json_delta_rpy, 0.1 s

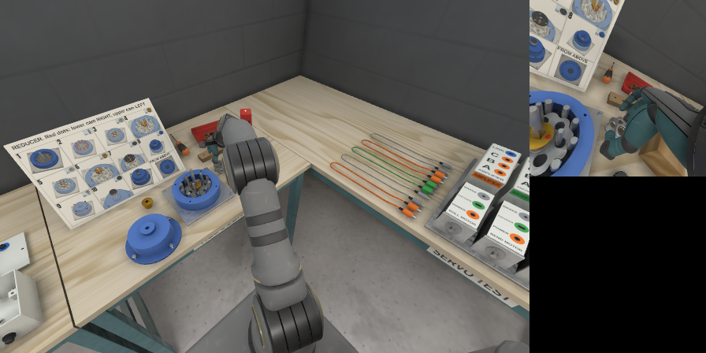R 617 -183 107, 7 24 -97, 95 -31 -1, 26, tips 13 13 91, 13 66 91, 5 36 63. Base. Camera 0 104 670, 52 -47 -71, -67 -75 0

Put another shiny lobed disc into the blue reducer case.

{"arm": {"position": {"x": 4.4, "y": -15.8, "z": -10.0}, "rotation": {"roll": 0.0, "pitch": 0.0, "yaw": -2.8}, "grip": 0.33}}
